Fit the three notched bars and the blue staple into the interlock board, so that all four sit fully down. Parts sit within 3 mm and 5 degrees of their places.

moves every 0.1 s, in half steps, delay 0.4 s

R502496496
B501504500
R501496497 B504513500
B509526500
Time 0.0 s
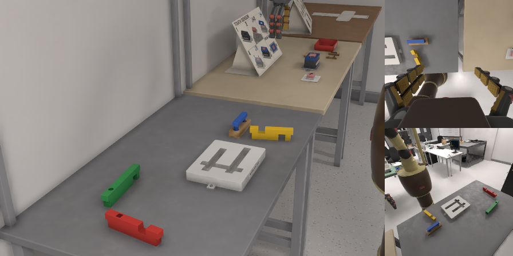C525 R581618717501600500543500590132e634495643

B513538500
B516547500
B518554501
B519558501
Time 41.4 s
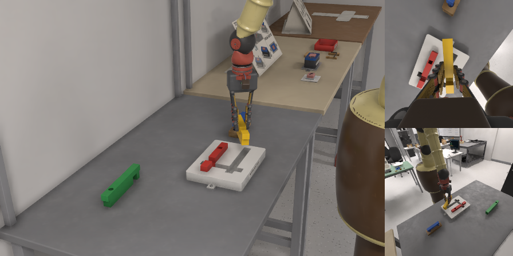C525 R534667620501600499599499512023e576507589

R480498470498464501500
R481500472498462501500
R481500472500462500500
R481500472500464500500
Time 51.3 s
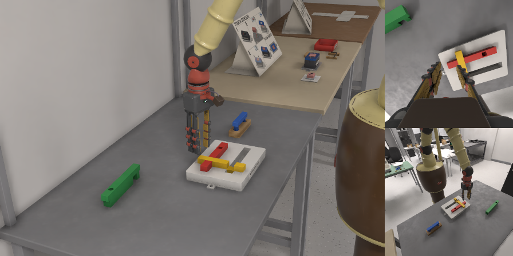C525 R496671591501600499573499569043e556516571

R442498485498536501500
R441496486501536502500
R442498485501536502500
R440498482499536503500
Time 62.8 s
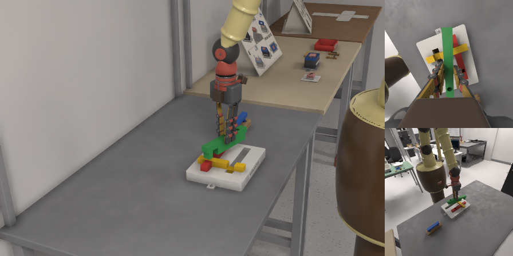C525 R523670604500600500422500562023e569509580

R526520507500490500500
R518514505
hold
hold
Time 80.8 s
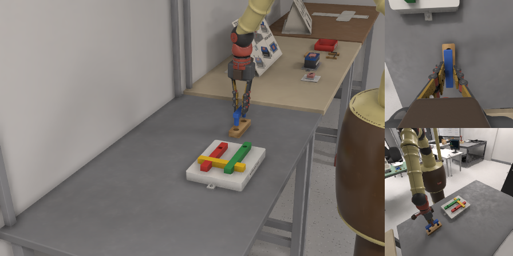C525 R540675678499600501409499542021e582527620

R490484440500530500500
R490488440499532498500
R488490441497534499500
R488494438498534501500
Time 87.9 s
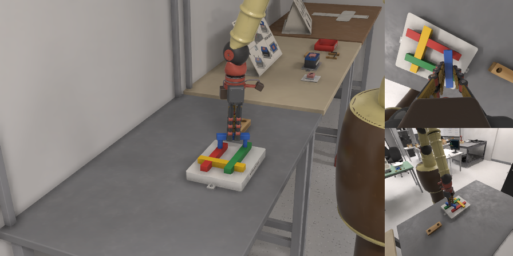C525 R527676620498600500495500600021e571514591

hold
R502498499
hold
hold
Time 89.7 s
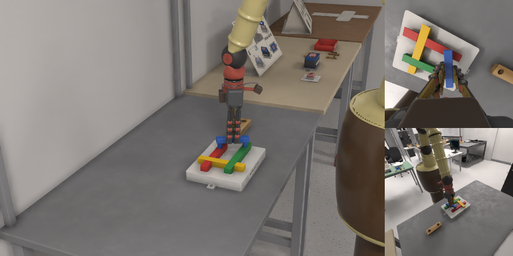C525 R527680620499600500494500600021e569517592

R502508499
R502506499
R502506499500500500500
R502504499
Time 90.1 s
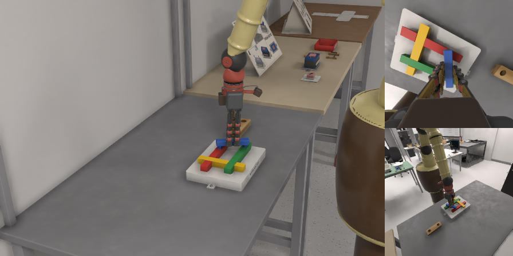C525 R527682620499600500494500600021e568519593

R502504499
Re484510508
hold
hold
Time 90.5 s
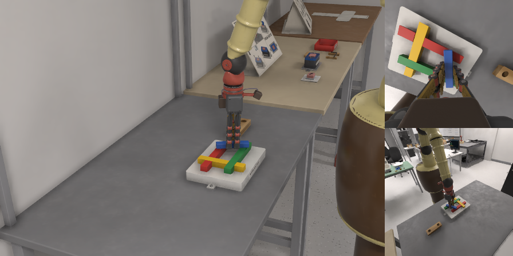C525 R527684620500600500494500600021e567521593

hold
hold
hold
hold
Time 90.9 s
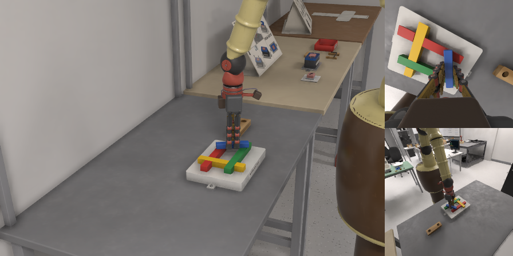C525 R527684620500600500494500600021e566521594

hold
R503506501
hold
R503508501
hold
R502506499
R502502499
R502498499
R503494501
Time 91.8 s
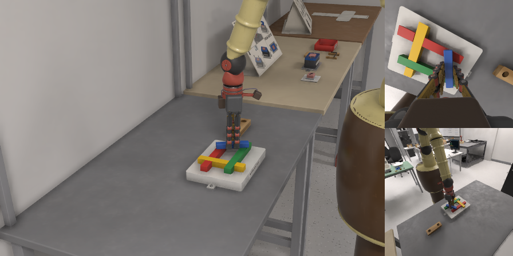C525 R527684620500600500494500600021e566521594

R504492499
hold
hold
hold
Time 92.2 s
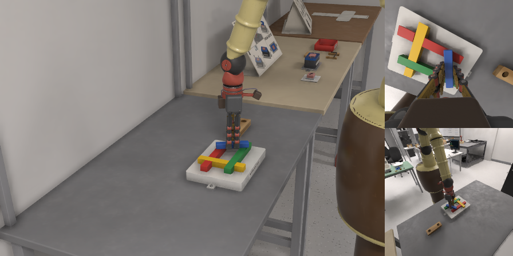C525 R527684620500600500494500600021e566520594

R502498499
hold
hold
hold
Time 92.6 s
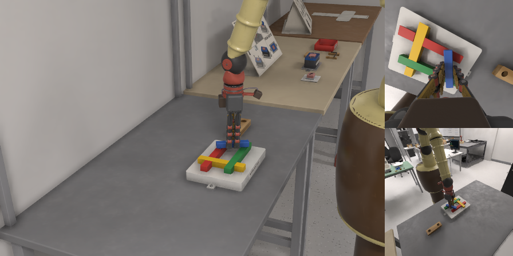C525 R527683620499600500494500600021e567520593

hold
R502500499
R502502499
R502504499
R503502501500500500500
hold
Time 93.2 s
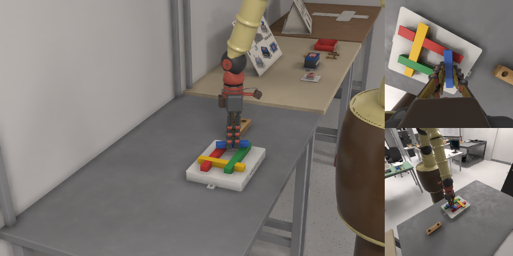C525 R527684620499600500494500600021e567520594

hold
hold
R502500499500500500518
hold
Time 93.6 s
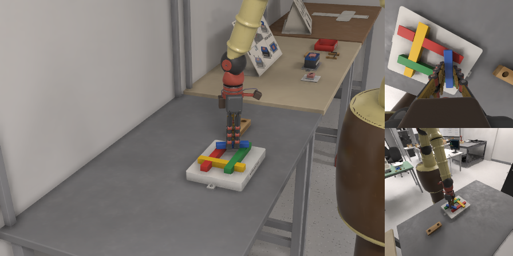C525 R527684620500600500494500600021e566520594

hold
hold
hold
R502496499
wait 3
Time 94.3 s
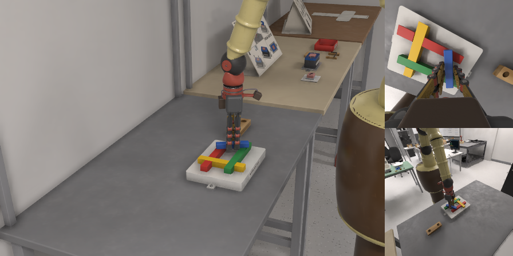C525 R527684620500600499494501600028e566521594

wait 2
R503486501
R503472501
R502456499
R502446499500500500513
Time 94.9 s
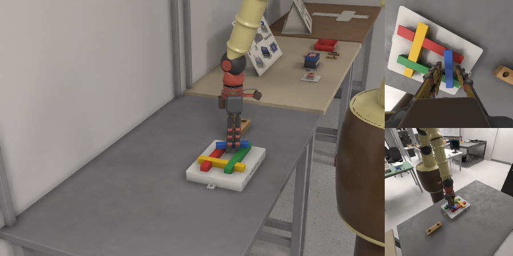C525 R527684620500600499494500600039e566521594

R502442499
R503442501500500500528
R505444504
R508444509499500498536
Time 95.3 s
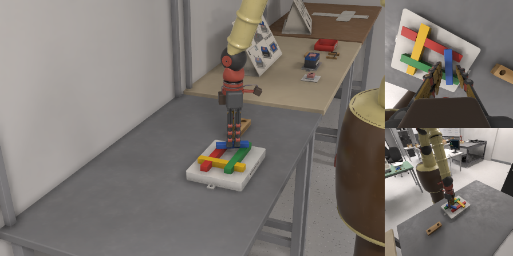C525 R527679620500600500494500600039e568517592

R510446512
R511446517500500500535
R513448520
R517452522500500500531
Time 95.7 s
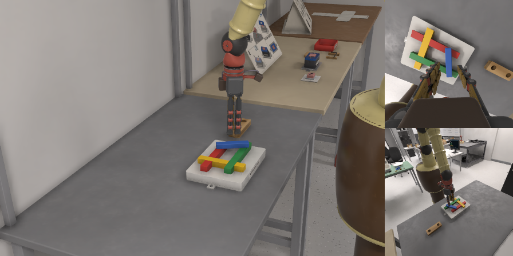C525 R527666620499600500494500600057e575506588

R521454525
R519454526500500500528
R519454528
R517456527501500497518
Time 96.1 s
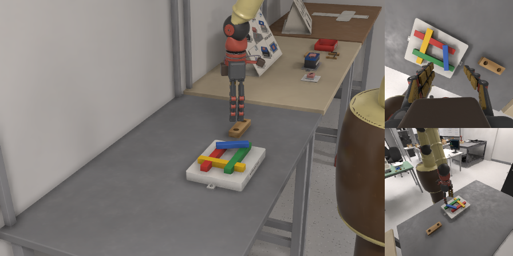C525 R529656624499600500494500600088e580501587

R514462522
R512472514500500500500
R507486507
R503494501
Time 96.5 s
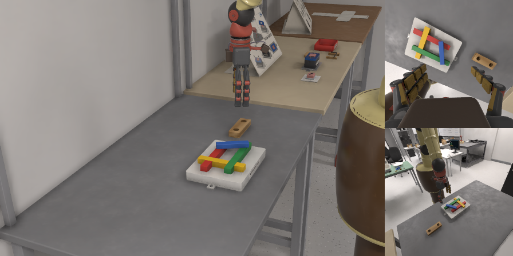C525 R534645630499600500494500600126e587495587

hold
hold
hold
hold
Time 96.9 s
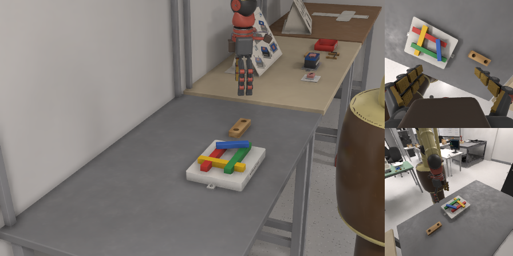C525 R535641633499600499494501600132e589493587

hold
hold
hold
hold
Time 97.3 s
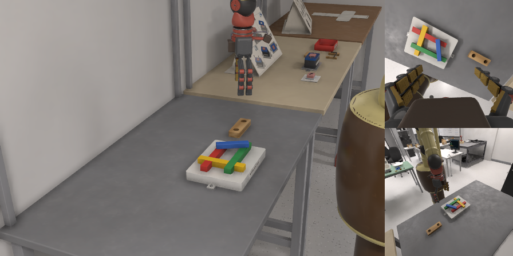C525 R535641633500600499494500600132e589493587

hold
hold
hold
hold
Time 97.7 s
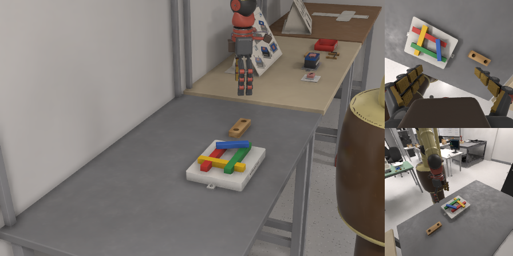C525 R535641633500600500494500600132e589493587

hold
hold
hold
hold
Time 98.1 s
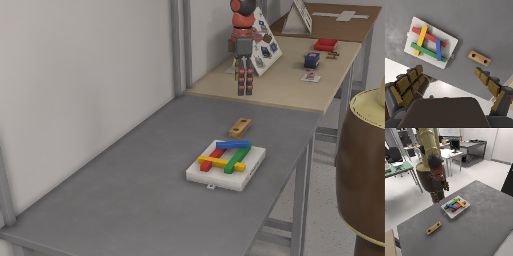C525 R535641633500600500494500600132e589493587

done
